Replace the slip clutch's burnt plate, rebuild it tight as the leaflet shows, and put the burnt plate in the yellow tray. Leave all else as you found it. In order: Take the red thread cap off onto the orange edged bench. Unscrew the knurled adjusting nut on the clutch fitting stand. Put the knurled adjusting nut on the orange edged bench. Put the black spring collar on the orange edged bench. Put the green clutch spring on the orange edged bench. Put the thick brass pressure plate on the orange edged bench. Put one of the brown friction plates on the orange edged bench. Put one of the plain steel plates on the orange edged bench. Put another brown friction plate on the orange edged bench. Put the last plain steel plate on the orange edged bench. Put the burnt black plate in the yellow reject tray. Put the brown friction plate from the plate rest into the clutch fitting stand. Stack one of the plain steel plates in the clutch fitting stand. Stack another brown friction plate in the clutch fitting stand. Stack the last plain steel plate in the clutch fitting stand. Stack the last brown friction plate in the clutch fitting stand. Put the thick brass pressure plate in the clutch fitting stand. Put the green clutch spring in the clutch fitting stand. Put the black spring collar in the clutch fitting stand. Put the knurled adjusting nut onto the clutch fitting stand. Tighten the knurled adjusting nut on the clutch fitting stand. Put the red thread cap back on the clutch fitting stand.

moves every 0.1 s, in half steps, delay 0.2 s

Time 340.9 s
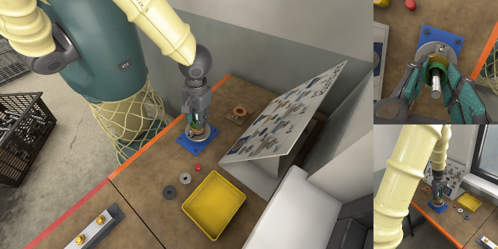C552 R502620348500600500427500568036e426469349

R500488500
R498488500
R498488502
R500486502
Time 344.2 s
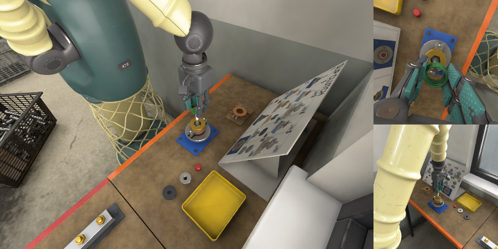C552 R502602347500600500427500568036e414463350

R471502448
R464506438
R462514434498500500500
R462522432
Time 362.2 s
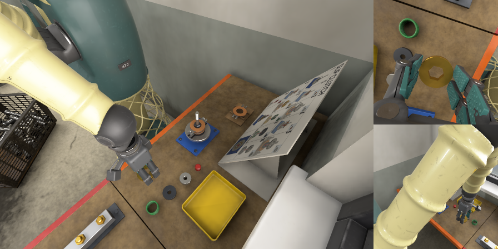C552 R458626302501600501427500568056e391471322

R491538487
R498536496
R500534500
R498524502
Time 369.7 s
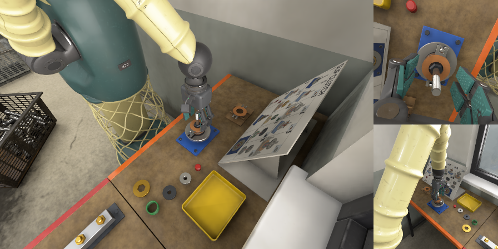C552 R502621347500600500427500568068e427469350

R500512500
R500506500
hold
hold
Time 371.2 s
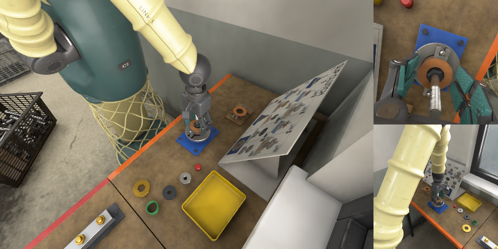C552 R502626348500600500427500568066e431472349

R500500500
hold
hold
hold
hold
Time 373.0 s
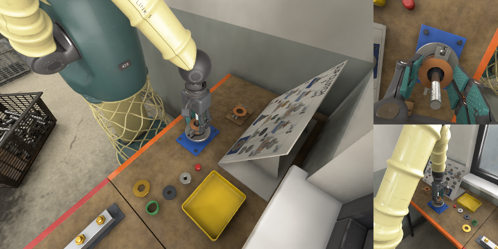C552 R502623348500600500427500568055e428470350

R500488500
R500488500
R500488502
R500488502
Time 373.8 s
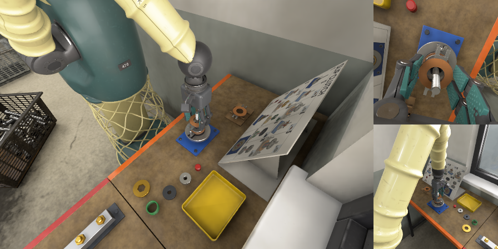C552 R502618347500600500427500568055e425468350

R498488504
R500488502
R500488500
R500488500
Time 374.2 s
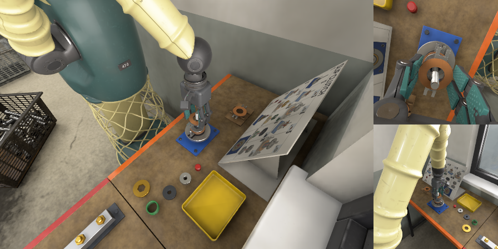C552 R502615348500600500427500568055e423467350

R500488500
R500488500
R500488500
R500488500
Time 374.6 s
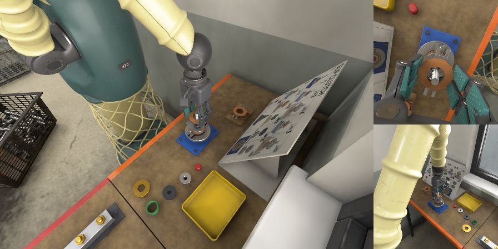C552 R502613348500600500427500568055e421466350

R500488500
R500488500
R500490500
R500490500
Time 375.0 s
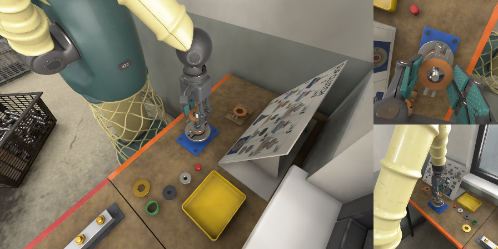C552 R502611348500600500427500568055e420465351

R502488500
R502486500
R500486502
R498486502
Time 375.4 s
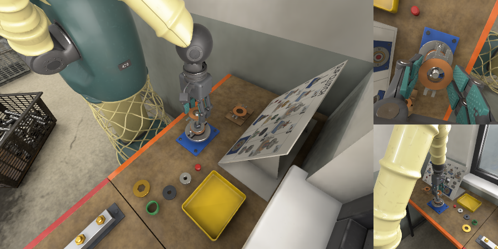C552 R502608348500600500427500568055e418464351

R498488500
R500490500
R500492500
hold
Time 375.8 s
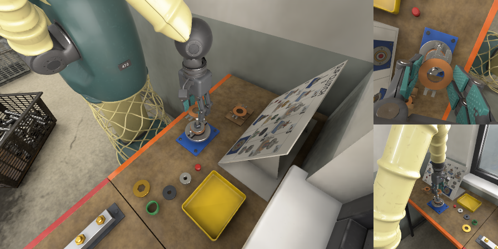C552 R502606348500600500427500568055e417463351

hold
hold
R496500498
R488498495
R473494488
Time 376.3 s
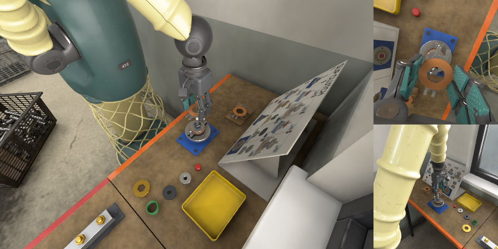C552 R502605348500600500427500568055e416463351

R459492480
R446498471
R436504464
R432516464
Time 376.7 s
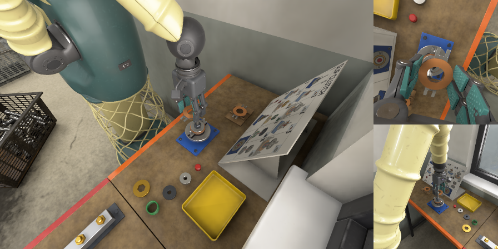C552 R495604344501600500427500568055e408461349

R432524466
R432534464
R434538462
R434542460
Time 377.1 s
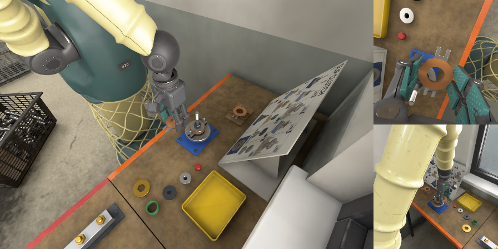C552 R480608336501600501427500568055e400461343

R432542460
R434542460
R434542462
R432542466
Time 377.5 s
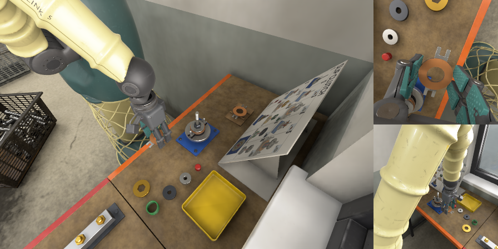C552 R467617328500600501427500568055e397462339

R430540468
R436540472
R445542479
R465544486
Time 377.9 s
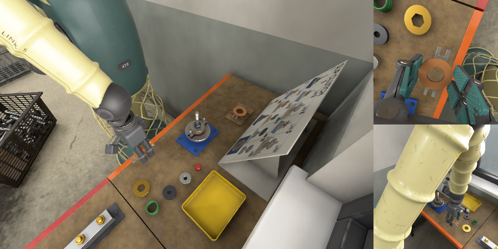C552 R450627319501600501427500568055e393465331

R482542491
R494542498
R498540502
R500530502
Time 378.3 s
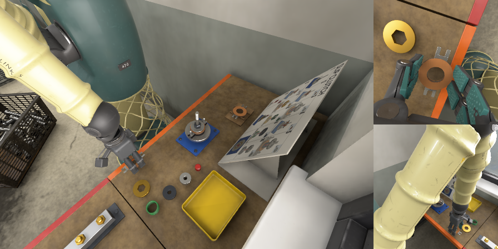C552 R443637317500600501427500568055e400469328

R500518502
hold
R500500500
hold
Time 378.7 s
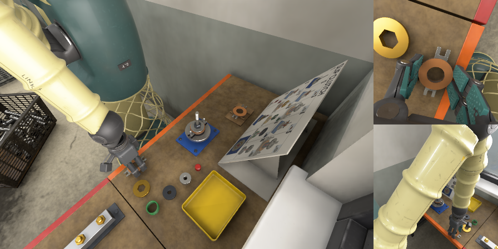C552 R443643317500600500427500568055e405472327

hold
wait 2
R502500500
hold
R500502500
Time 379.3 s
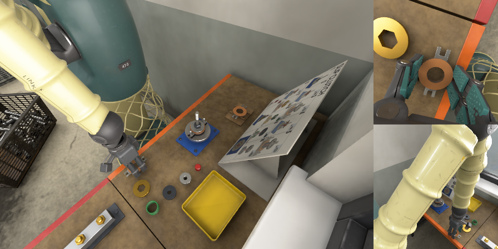C552 R443643317500600500427500568055e405472327

hold
R500498500
hold
hold
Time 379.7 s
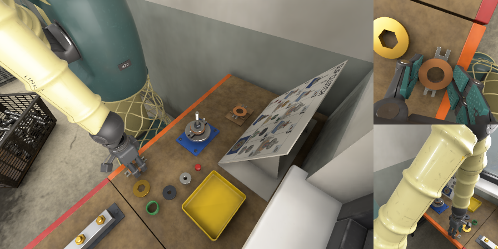C552 R443643317500600500427500568055e406472327

hold
hold
hold
R500500502500500500514
R500500502500500500513
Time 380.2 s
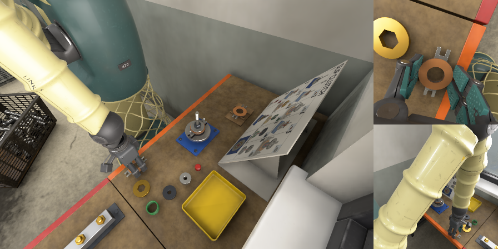C552 R443643317500600500427500568055e405472327

hold
hold
hold
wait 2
R500496500
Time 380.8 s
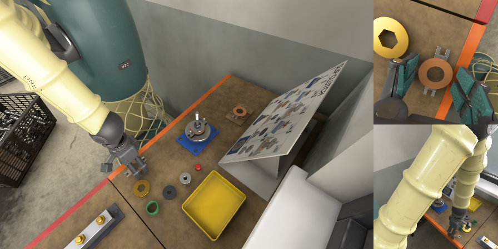C552 R443643317500600500427500568069e405472327

R500494500
hold
hold
R500490500
R500478500
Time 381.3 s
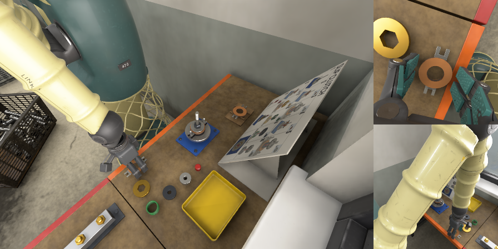C552 R443642317500600500427500568068e404471327

R498466502
R498456504
R504450504
R512448505500500500503
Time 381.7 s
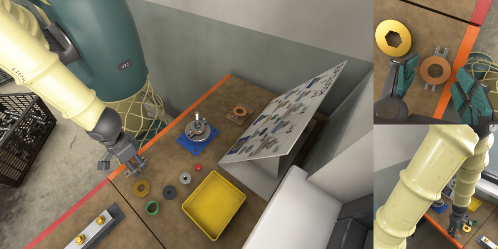C552 R443638317500600500427500568069e400469328

R527450510500500500503
R543452519500500502496
R559458525500500502500
R570460532500500500497
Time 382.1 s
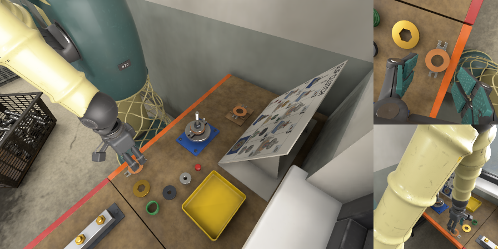C552 R447626318500600500427500568072e390463334

R572464536
R574466536
R574466536
R574464538
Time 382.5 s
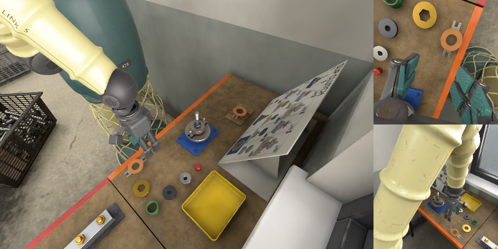C552 R460618325500600500427500568067e393461338

R568460538500500498503
R564460538
R564464538502500500497
R566472534
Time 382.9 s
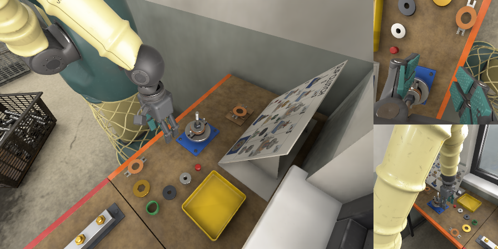C552 R476610333500600499427500568067e399460344

R564480532
R558486533
R552492533
R548498531
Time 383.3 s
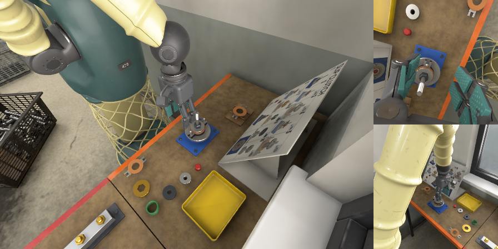C552 R491603340499600500427499568064e406460348

R541508522
R527520514
R514526507
R502530502
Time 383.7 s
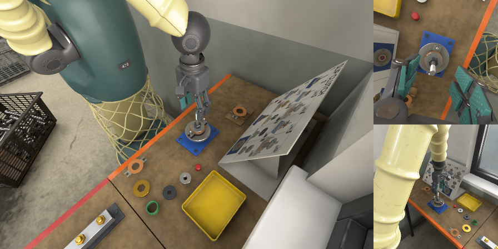C552 R501603347499600500427499568064e414462351

R498534502
R498534500
R500534500
R500534500
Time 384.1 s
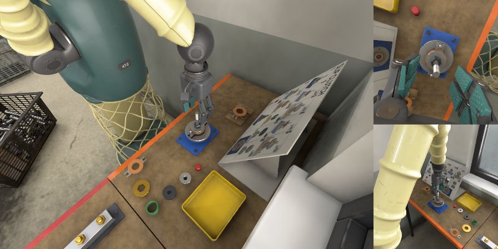C552 R503610348499600500427499568064e420465351

R502534500
R502534502
R500532502
R498528500
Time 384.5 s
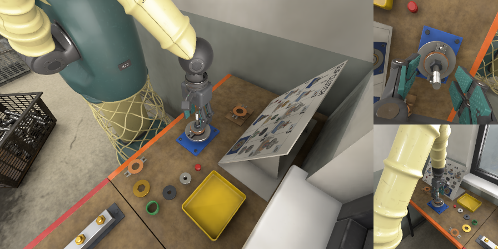C552 R503618348500600500427499568064e426469350

R498520500
R498512500
R498506500
hold
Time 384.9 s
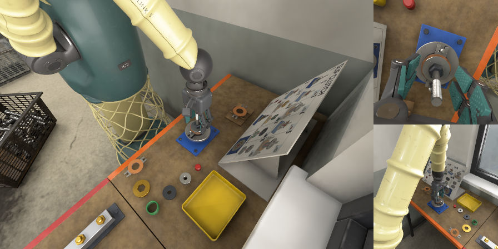C552 R503624348500600500427500568064e429471350

hold
hold
R500502502
R500504502500500500503
R500508500500500500503
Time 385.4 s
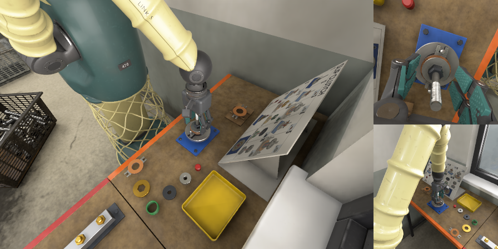C552 R502624348500600500427500568064e429471350

R500510498500500500494
R500508498
R500504500
R498502500498500500504
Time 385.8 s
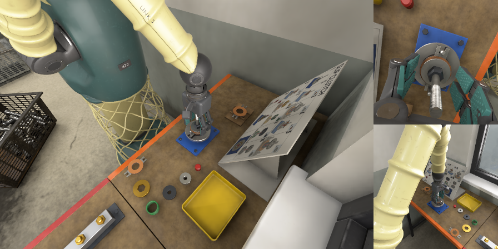C552 R502626347500600500427499568067e431472349

R500500500498500500490
hold
R500500502500500500484
hold
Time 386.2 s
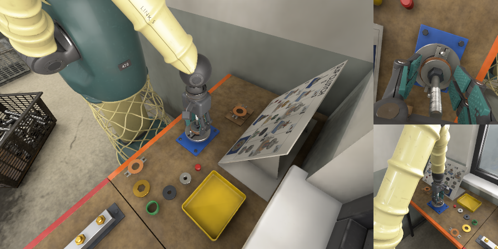C552 R502627347500600499427500568057e431472350

hold
R500500500
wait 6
R500498500
R502496500
R502496500
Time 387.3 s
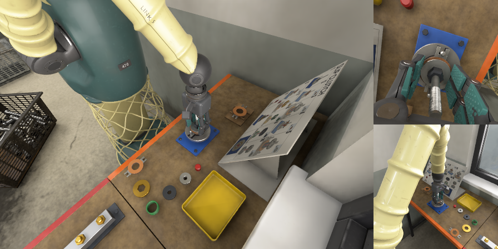C552 R502627348500600500427500568050e431472350

R500494500
R500492500
R500490502
R500490502
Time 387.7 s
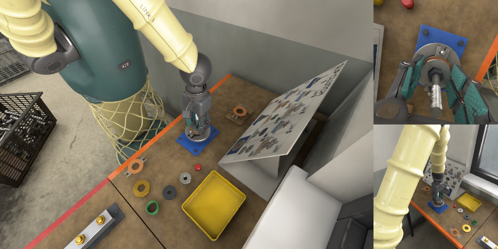C552 R502626348500600500427500568050e431472350

R500490500
R500488500
R500488500
R500488500
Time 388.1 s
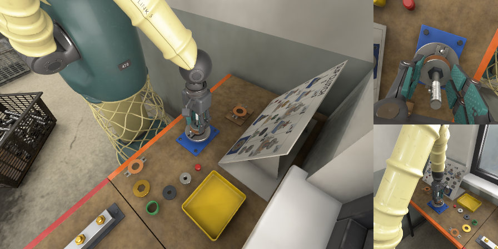C552 R502623348500600499427500568050e429470350

R500488498
R500486498
R500486500
R500488500
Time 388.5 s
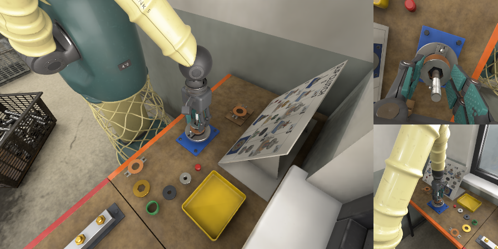C552 R502620347500600500427500568050e427469350

R500488500
R500488500
R500490502
R500490502
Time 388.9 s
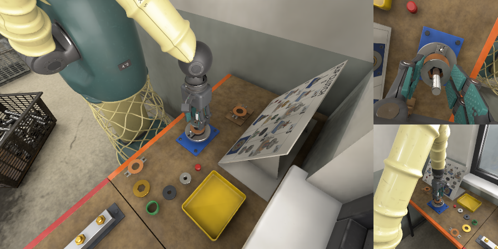C552 R502618347500600499427500568050e426468351

R500488500
R500488500
R500488500
R500488500
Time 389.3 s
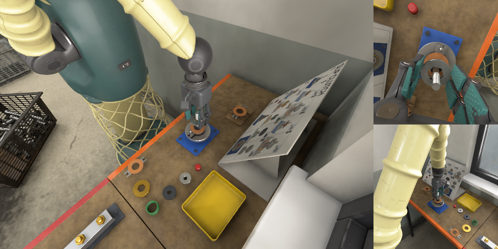C552 R502616347500600499427500568050e424467351

R500488502
R500486502
R500486502
R500488502
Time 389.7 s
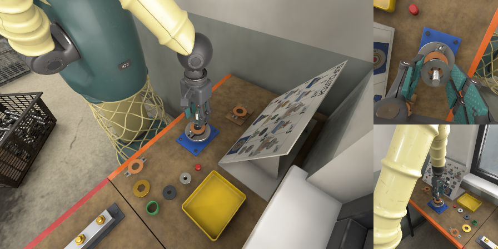C552 R502613347500600499427500568050e422466351

R500490502
R500490500
R500490500
R502488500
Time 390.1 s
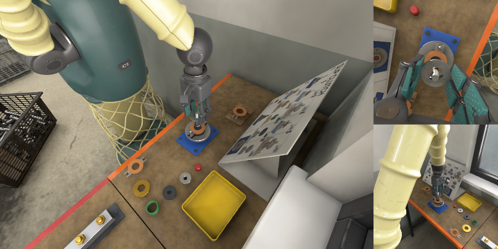C552 R502611348500600499427500568050e420465351

R502488502
R500488502
R500488500
R500486500
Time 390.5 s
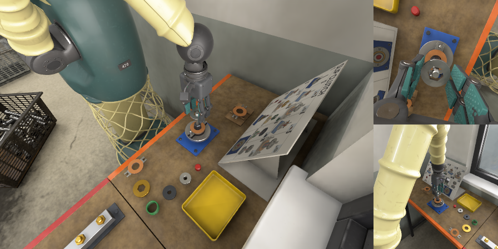C552 R502608348500600500427500568050e419464352

R500488500
R500490500
R500490500
R500492500
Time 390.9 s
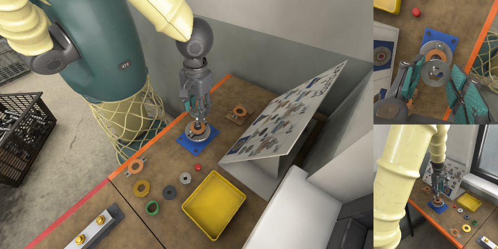C552 R502606348500600499427500568050e417463352

R500496500
hold
hold
R496498496
R490496491
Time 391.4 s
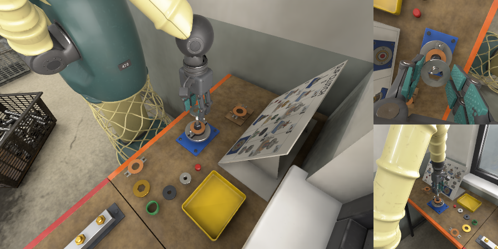C552 R502605348500600500427500568050e416463352

R479494483
R468494472
R458498459
R453506451
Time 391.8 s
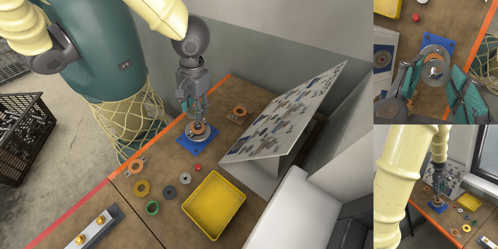C552 R498604344500600500427500568050e412462350

R449516447
R449526447
R451538445
R453548445500500500500
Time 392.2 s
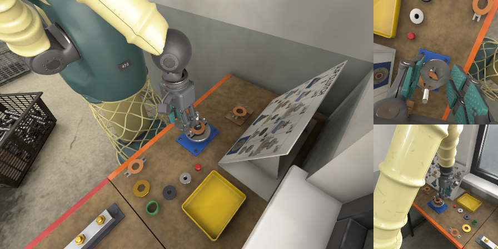C552 R487607332500600500427500568050e405462342

R455552449
R455552451
R455550451
R453550451
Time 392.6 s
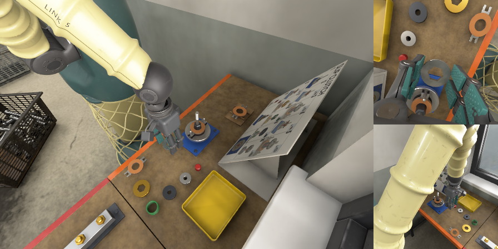C552 R477619320500600500427500568050e403467334

R457550455
R464548464
R475546479
R484544491
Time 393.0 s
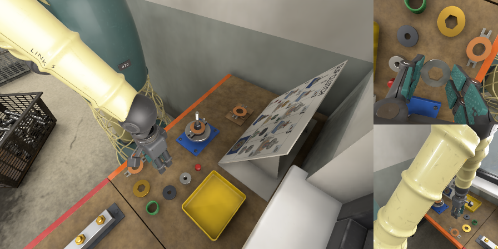C552 R467630311500600501427500568050e403472326

R494540496
R500534500
R500526502
R500516502
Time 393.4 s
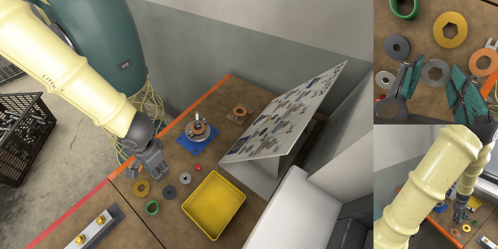C552 R465638309500600500427500568050e407475324

R500506500
hold
hold
hold
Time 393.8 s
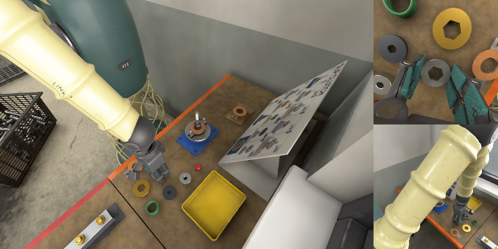C552 R465641309500600500427500568050e411477323

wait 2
R500502500
R502502500
R502502502
R502502502
R502502500
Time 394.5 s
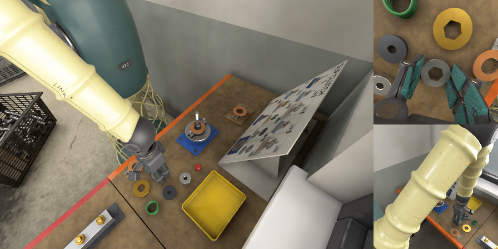C552 R466642309500600500427500568050e411478323

R500502500
R500502500
R500502500
hold
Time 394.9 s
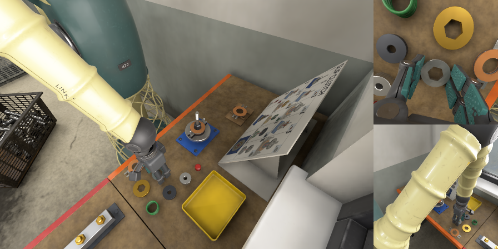C552 R466642309500600500427500568050e412478323

R500502500
R500502500
R500500500
hold
